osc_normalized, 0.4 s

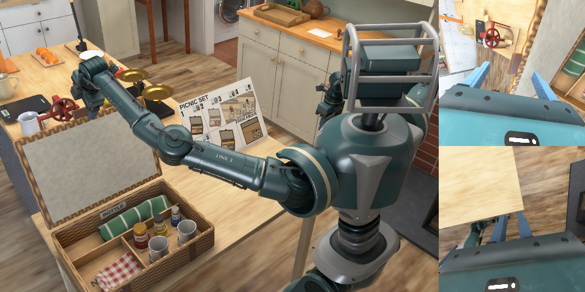R 364 -318 233, 9 1 -100, 1 -100 -1, 24. L 684 495 484, 65 1 -76, -76 -2 -65, 90. Base. Camera -393 827 1102, 63 -50 -60, -62 -78 1

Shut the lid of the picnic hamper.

[0.000, 0.000, 0.000, 0.000, 0.000, 0.000, 0.57, 0.107, 0.004, -0.289, 0.012, -0.008, 0.000, -0.64, 0.000, 0.000, 0.000]
